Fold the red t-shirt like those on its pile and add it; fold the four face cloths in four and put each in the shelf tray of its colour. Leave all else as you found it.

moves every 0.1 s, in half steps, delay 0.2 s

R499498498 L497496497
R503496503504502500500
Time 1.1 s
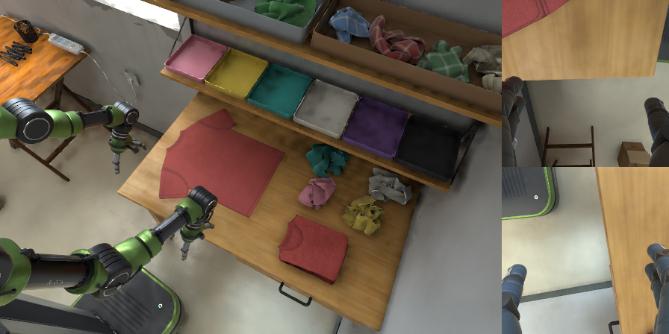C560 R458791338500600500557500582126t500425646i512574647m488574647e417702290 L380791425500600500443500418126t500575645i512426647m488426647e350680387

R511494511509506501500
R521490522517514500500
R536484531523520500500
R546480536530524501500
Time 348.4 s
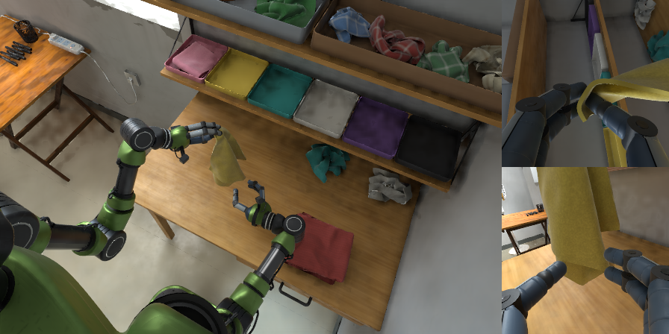C560 R500761376455517587589500546040t500471645i512528646m488528647e492741265 L479704397595508529487598514000t500507646i512494647m488495648e395739322

hold
hold
R500498500 L499498498501502502500
R503498501 L499498498501506502500
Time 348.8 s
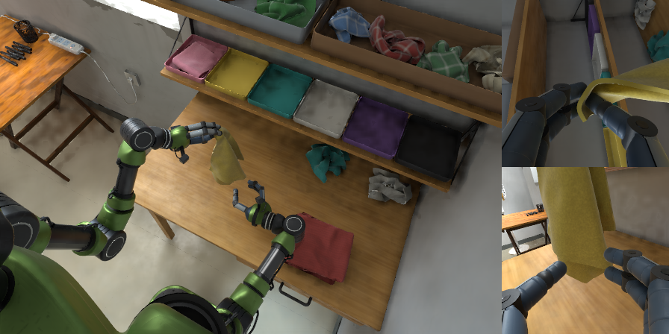C560 R500761376455517587589500546040t500471645i512528646m488528647e492741265 L479704397595508529487598514000t500507646i512494647m488495648e395739322

R506496504500498500500 L497498499502510499500
R508496503500496500500 L497498499502514499500
R510496505 L496498500500516500500
R510496505500496500500 L497498499500516500500
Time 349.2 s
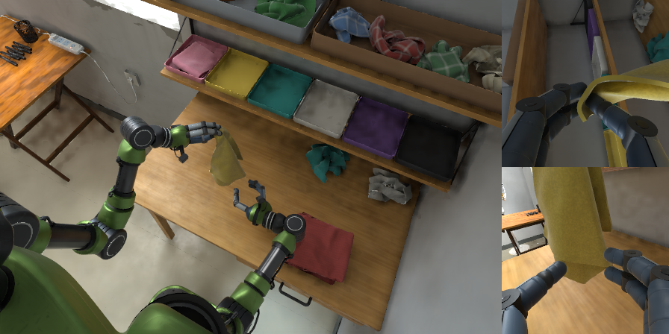C560 R501761377454517587588500547040t500471645i512528646m488528647e492741266 L479705397596508526487598515000t500507646i512494647m488495648e395739323

R511496506500496500500 L497498499500516500500
R511496506 L497498499500516500500
R511496506500496500500 L497498499500518500500
R509494507500496500500 L496498501500518500500
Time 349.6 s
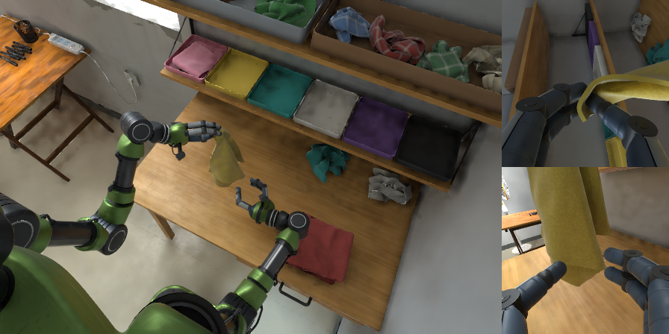C560 R502760378452517586587500549040t500471645i512528646m488528647e494740268 L478704397598508517489598516000t500507646i512494647m488495648e395738326

R508496505500496500500 L496498501500518500500
R508496505500496500500 L496500501500516500500
R511496506 L497500499500516500500
R511496506500496500500 L497498499500516500500
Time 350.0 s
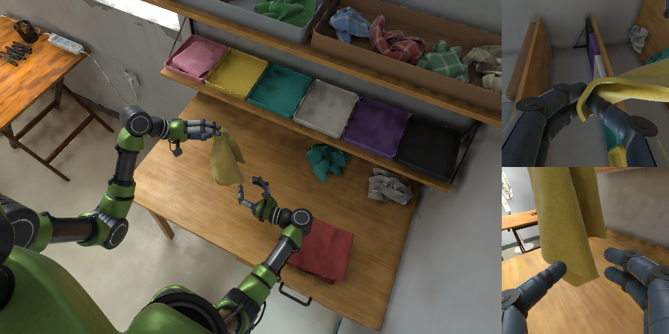C560 R504760379450517585586500551040t500471645i512528646m488528647e496739271 L478704397599509506490598517000t500507646i512494647m488495648e396737329

R511496506 L497498499500516500500
R510496505500496500500 L497498499500516500500
R509496507500496500500 L498498501500516500500
R508496505 L497498499500518500500
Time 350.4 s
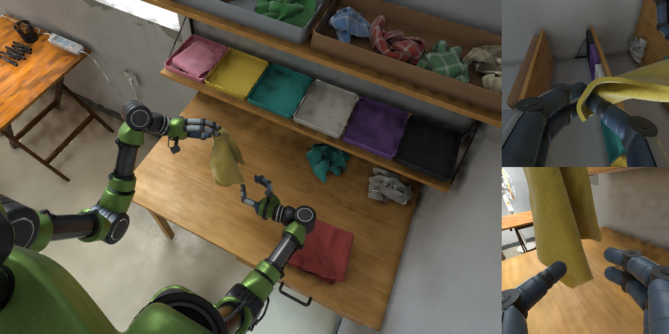C560 R506759380448517584585500552040t500471645i512528646m488528647e499737274 L478705397600509497492598517000t500507646i512494647m488495648e396736333

R509496507500496500500 L498498501500518500500
R510496505500496500500 L498498501500518500500
R511496506500496500500 L498498501500516500500
R511496506500496500500 L497500499500516500500
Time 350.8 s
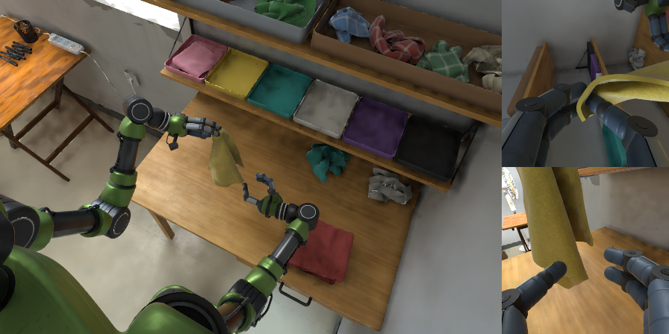C560 R508759382446517583584500554040t500471645i512528646m488528647e501736276 L478704397599509487494598518000t500507646i512494647m488495648e397734336

R508496505 L497498499502514499500
R505496502 L497498499500510500500
L497498499500506500500
hold
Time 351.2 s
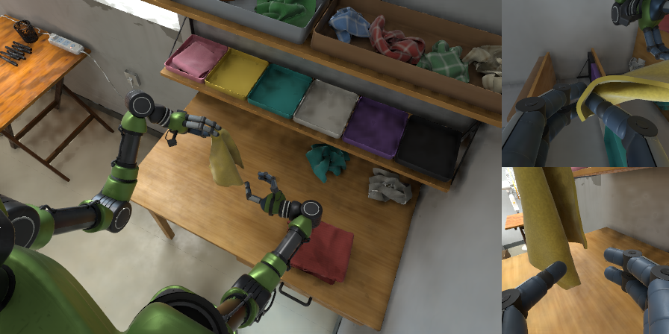C560 R510759383445517582583500556040t500471645i512528646m488528647e503734279 L478705398597508478496598519000t500507646i512494647m488495648e398732340

L499498496
hold
hold
hold
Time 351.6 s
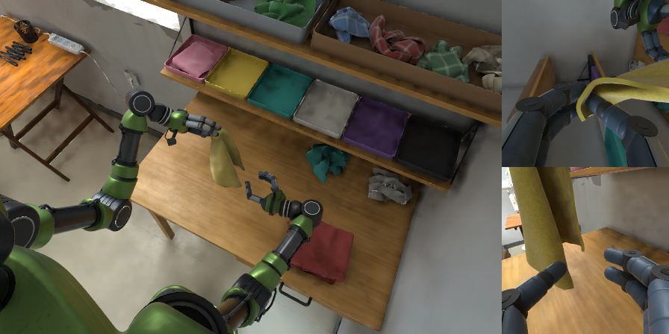C560 R510759383445517581583500556040t500471645i512528646m488528647e504734280 L477705397597509476496598519000t500507646i512494647m488495648e398731341

hold
hold
hold
hold
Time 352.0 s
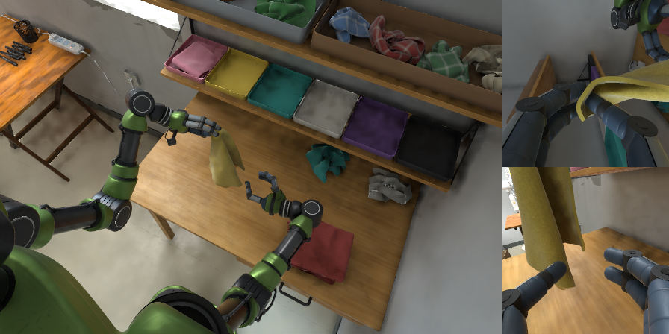C560 R510759383445517582583500556040t500471645i512528646m488528647e504734280 L477705397597509476496598519000t500507646i512494647m488495648e398732341

hold
hold
hold
hold
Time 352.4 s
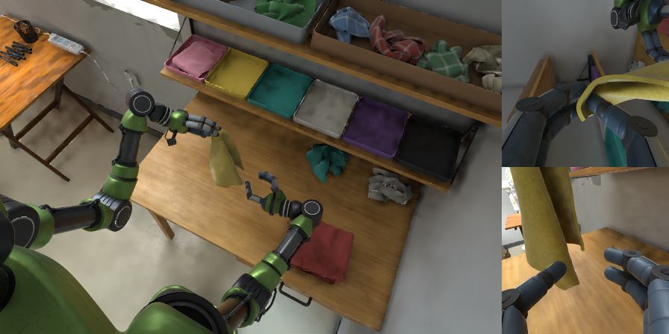C560 R510759383445517582583500556040t500471645i512528646m488528647e504734280 L477705397597509476496598519000t500507646i512494647m488495648e398732341

hold
hold
hold
hold
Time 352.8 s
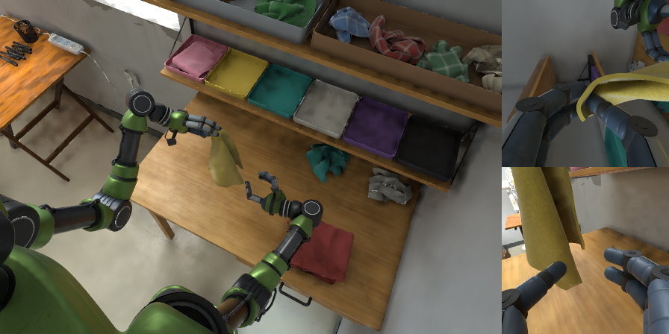C560 R510759383445517582583500556040t500471645i512528646m488528647e504734280 L477705397597509476496598519000t500507646i512494647m488495648e398732341

R495500504499498498500t500501500i500499500m500498500
R489500511m500499500
R482500520497498499500t500506499i500496499m500495499
R475500525497498497500t500501500i500500501m500499500
R473502530497498497500t500506499i500496500m500495499
R471502530497498497500t500501501i500498501m500499501
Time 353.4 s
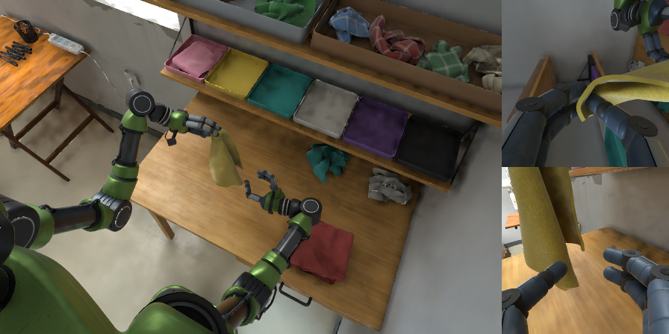C560 R509759385444518581582500557037t500473645i512527646m488526646e504734281 L478705397597509476496598519000t500507646i512494647m488495648e398732341

R472502532497498497500t500503500i500497500m500497500
R472502532t500499501i500499500m500501501
R472502532497498497500
R469502531m500501500
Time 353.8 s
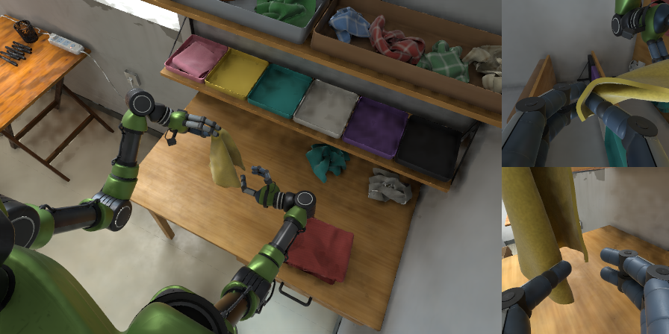C560 R504759390443520580581500558030t500476645i512524647m488523646e504732285 L477705397597509476496598519000t500507646i512494647m488495648e398732341

R471500530497498497500t500499500
R470502529497498497500
R475500525
R482500520
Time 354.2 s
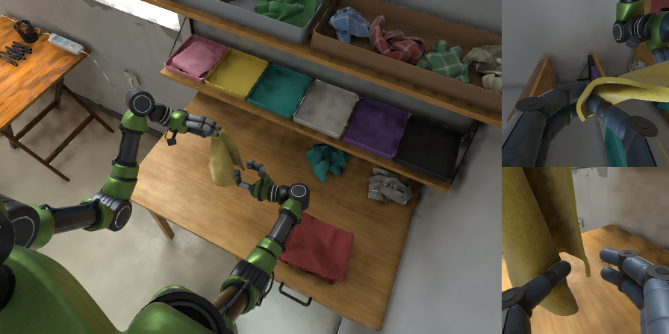C560 R499760396443522579581500559031t500475646i512524647m488524647e503731289 L477705397597509476496598519000t500507646i512494647m488495648e398732341

R489498511
hold
R497498499
hold
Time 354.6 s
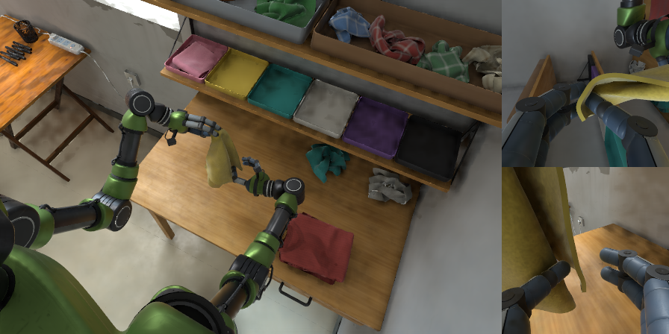C560 R496761400442524578580500559032t500475646i512524647m488524647e503729292 L477705397597509476496598519000t500507646i512494647m488495648e398732341

hold
hold
hold
hold
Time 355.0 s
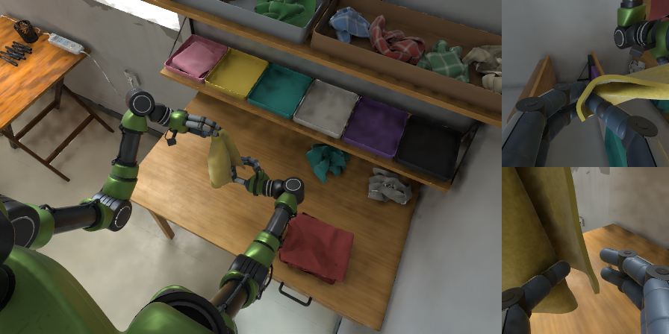C560 R496761400442524578580500559032t500475646i512524647m488524647e503729292 L477704397597509476496598519000t500507646i512494647m488495648e398732341

hold
hold
hold
hold
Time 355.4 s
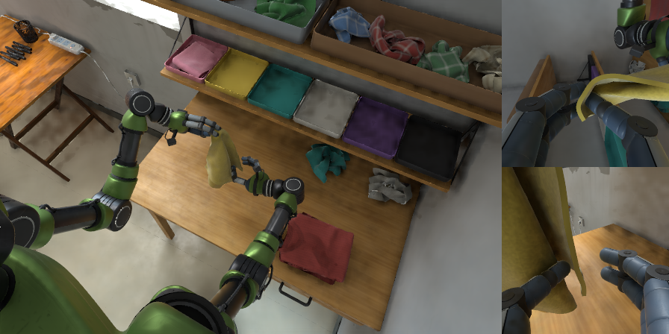C560 R496761400442524578580500559032t500475646i512524647m488524647e503729292 L477705397597509476496598519000t500507646i512494647m488495648e398732341

hold
hold
hold
hold
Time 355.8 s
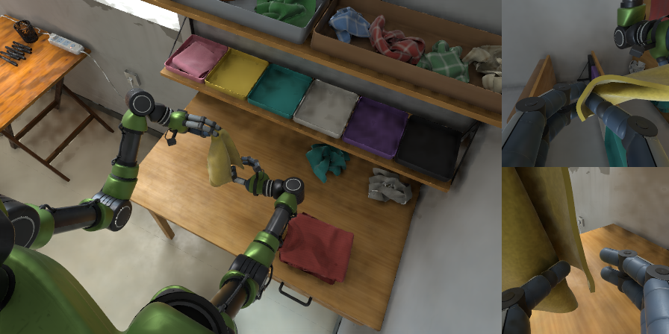C560 R496761400442524578580500559032t500475646i512524647m488524647e503729292 L477705397597509476496598519000t500507646i512494647m488495648e398732341

hold
hold
hold
hold
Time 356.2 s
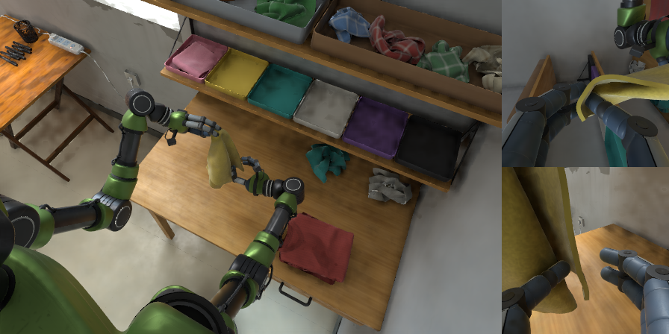C560 R496761400442524578580500559032t500475646i512524647m488524647e503729292 L477705397597509476496598519000t500507646i512494647m488495648e398732341

hold
hold
hold
hold
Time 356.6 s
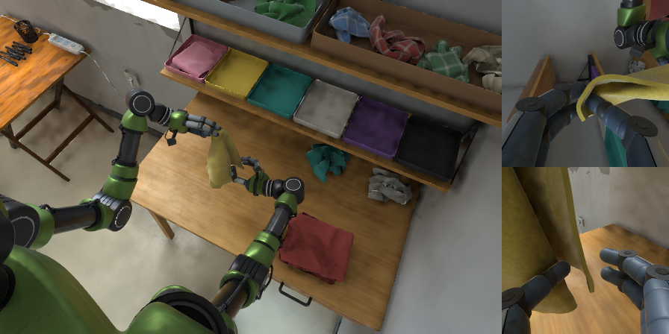C560 R496761400442524578580500559032t500475646i512524647m488524647e503729292 L477705397597509476496598519000t500507646i512494647m488495648e398732341

hold
hold
hold
hold
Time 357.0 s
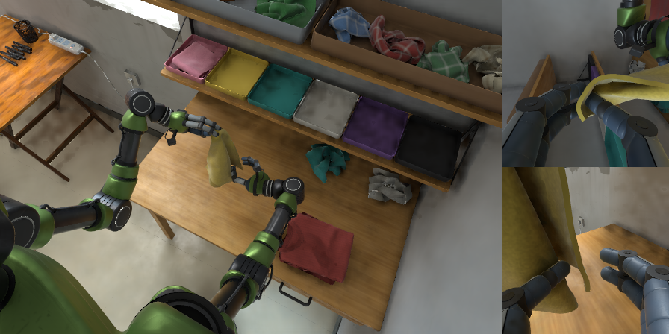C560 R496761400442524578580500559032t500475646i512524647m488524647e503729292 L477705397597509476496598519000t500507646i512494647m488495648e398732341

hold
hold
hold
hold
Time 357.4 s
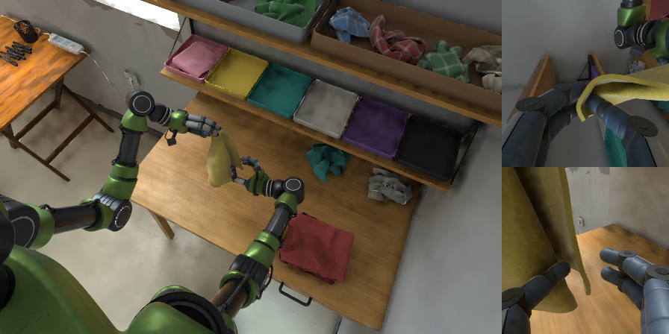C560 R496761400442524578580500559032t500475646i512524647m488524647e503729292 L477705397597509476496598519000t500507646i512494647m488495648e398732341

hold
hold
hold
R503498497t500505500i500495500m500495500
R505496496
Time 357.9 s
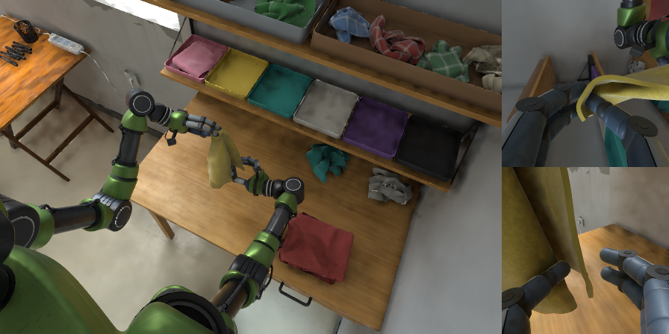C560 R496761400442524578580500559032t500475646i512524647m488524647e503729292 L477705397597509476496598519000t500507646i512494647m488495648e398732341

R505496496t500505500i500495500m500495500
R503496497t500505500i500495500m500495500
Rt500505500i500495500m500495500
Rt500505500i500495500m500495500
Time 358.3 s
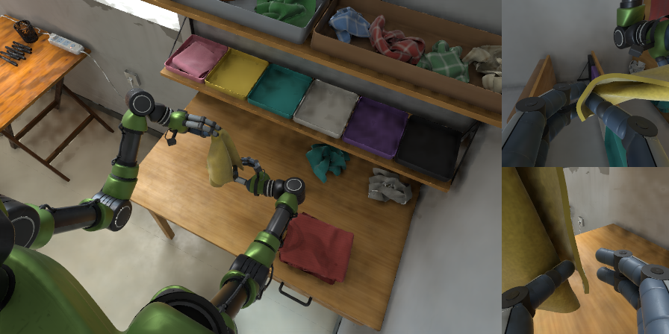C560 R497760400442524578580500559022t500480646i512519647m488519647e503729292 L477705397597509476496598519000t500507646i512494647m488495648e398732341

Rt500505500i500495500m500495500
Rt500505500i500495500m500495500
Rt500505500i500495500m500495500
Rt500505500i500495500m500495500
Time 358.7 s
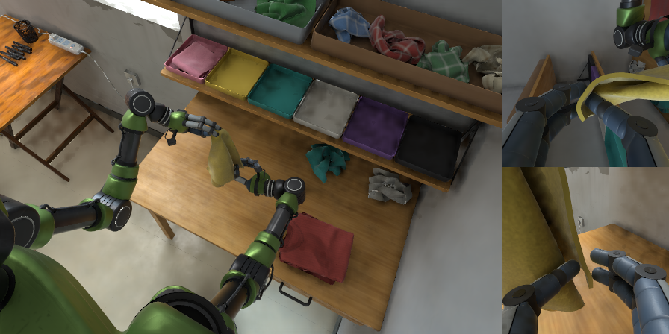C560 R497760400442524578580500559010t500486646i512513647m488513647e503729292 L477705397597509476496598519000t500507646i512494647m488495648e398732341

Rt500505500i500495500m500495500
Rt500505500i500495500m500495500
Rt500506500i500494500m500494500
Rt500507499i500493499m500494499
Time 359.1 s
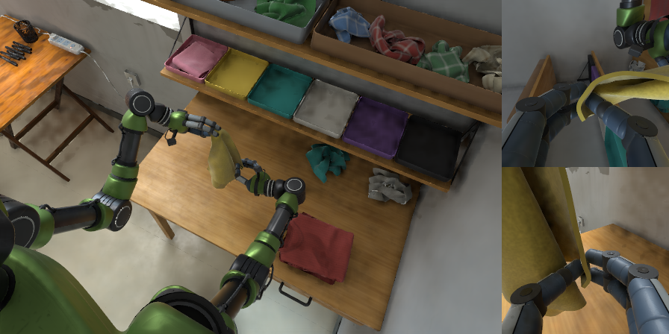C560 R497760400442524578580500559000t500492646i512508647m488508647e503729292 L477705397597509476496598519000t500507646i512494647m488495648e398732341

Rt500503499i500495499m500495499
Rt500510495i500491496m500492496
Rt500516492i500487494m500487494
Rt500520490i500484493m500485493
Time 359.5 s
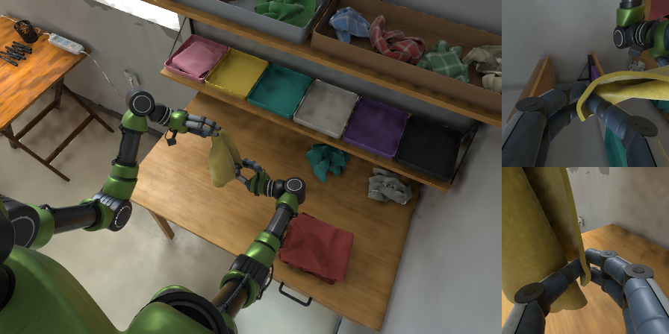C560 R497760400442524578580500559000t500492647i512507648m488507648e503729292 L477705397597509476496598519000t500507646i512494647m488495648e398732341

Ri500485493
Ri500485493
hold
hold
hold
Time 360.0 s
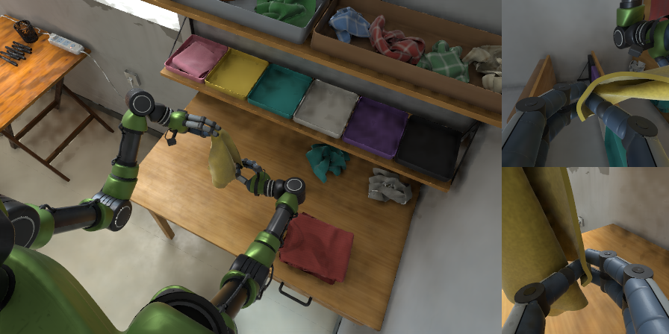C560 R497760400442524578580500559000t500493647i512506648m488506647e503729292 L477705397597509476496598519000t500507646i512494647m488495648e398732341

hold
R503498497502498495500 L497500493505500502500
R509496496505496490500 L495502487510500505500
R517492494510494481500 L492506479520498507500
R523490493514494475500 L491510471526498511500
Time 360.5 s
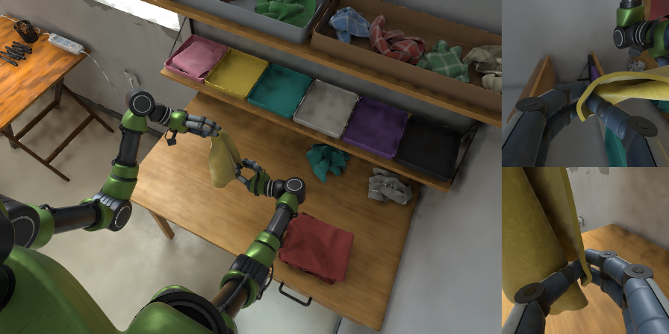C560 R497760400442524578580499560000t500493647i512506648m488506647e503729292 L477705397597509476496598519000t500507646i512494647m488495648e398732341

R527488492517494472500 L490514468528498513500
R527486492516492470500 L489514466529498514500
R527484492516492470500 L489516466531496514500
R527484492516492470500 L489516466531496514500
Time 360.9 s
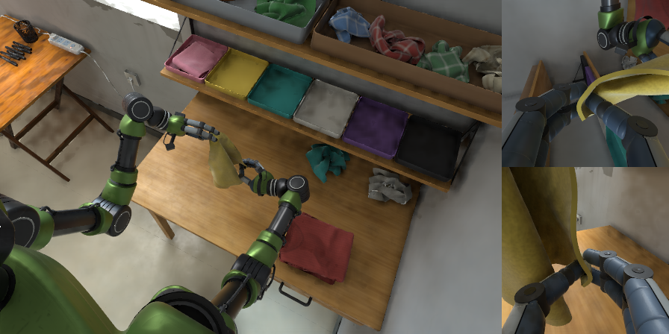C560 R500759399443526578577485562000t500493647i512506648m488506647e504729292 L476706394596518479490594532000t500507646i512494647m488495648e398734337

R529484493516492470500 L489518466531496514500
R529482493516492470500 L487518466529498514500
R529480493516492470500 L486520465529498514500
R529480493516492470500 L486522465531498514500
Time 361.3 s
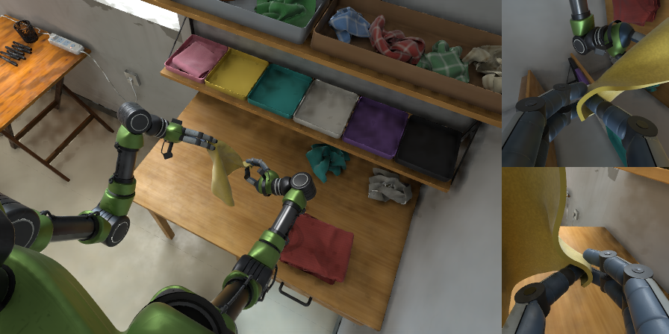C560 R505757398444528578570466563000t500493646i512506648m488505647e505729291 L474710388595529485481586548000t500507646i512494647m488495648e397736330

R529480493516492470500 L486524465531498514500
R527478492516492470500 L488524464531498514500
R526476490516492470500 L488526464531498514500
R524476489516494470500 L491528465531496514500
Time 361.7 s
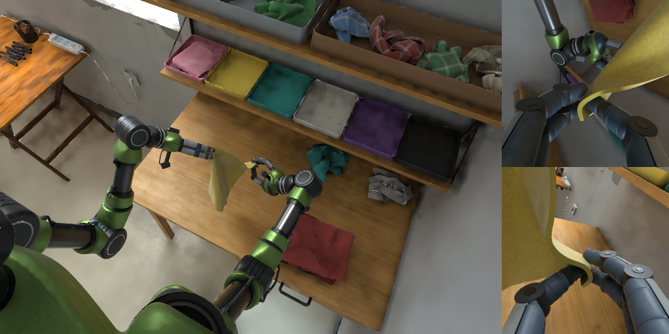C560 R511754397445530578559449562000t500494646i512506648m488505647e506728291 L472714383592539492474574562000t500507646i512494647m488495648e395739322

R524474489516494470500 L491530467528496513500
R522472489516492470500 L494530468528496513500
R522472489516492470500 L497530469531498514500
R520472490516492470500 L499532468531498514500
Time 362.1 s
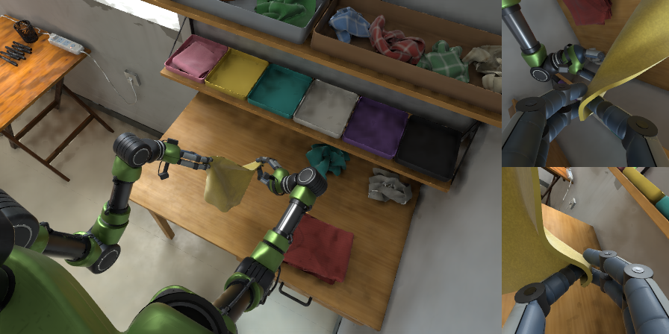C560 R515750396447532579546433558000t500494646i512506648m488505647e506729290 L471719378588547502467560573000t500507646i512494647m488495648e391742312

R517472489516492470500 L499532468531496514500
R515472490516492470500 L499532468531496514500
R515472488516492470500 L499530470531496514500
R514474486516492470500 L499530470531498514500
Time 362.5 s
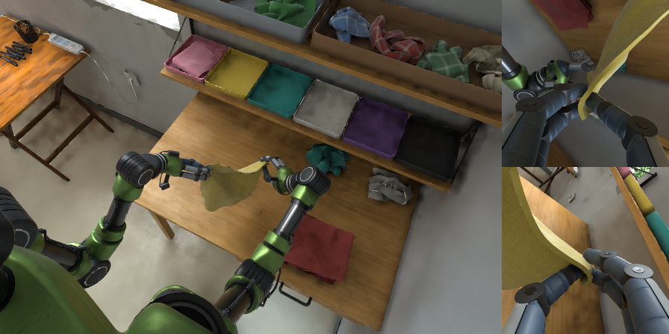C560 R519746394449533579531421553000t500494646i512506648m488505647e506730288 L470725373584553512462543582000t500507646i512494647m488495648e385743302

R516474485519492471500 L499530470528498513500
R514476486519492471500 L499530470530498512500
R514476486516492470500 L502530471530498512500
R511476485516492470500 L504528473531498514500
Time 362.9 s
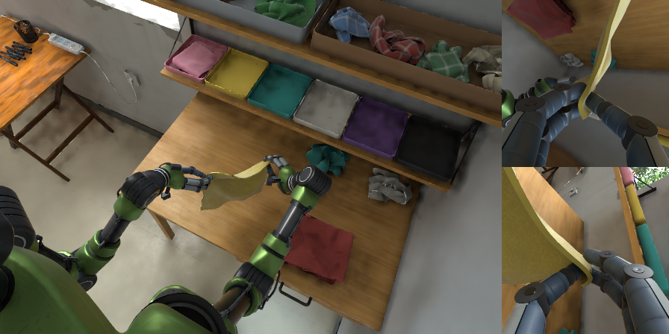C560 R522741392451534580514412546000t500494646i512506648m488505647e505731287 L470730368579556523457524587000t500507646i512494647m488495648e377743295

R510478487514494475500 L504522477526498511500
R508484488512496480500 L504516481520498507500
L500510489510498505500
L500504494505500502500
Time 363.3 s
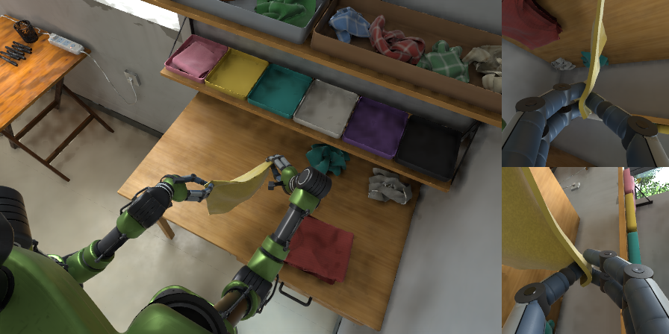C560 R524738390453534581497407537000t500494646i512506648m488505647e504732284 L471735364575557534455506589000t500507646i512494647m488495648e370742293

hold
hold
hold
hold
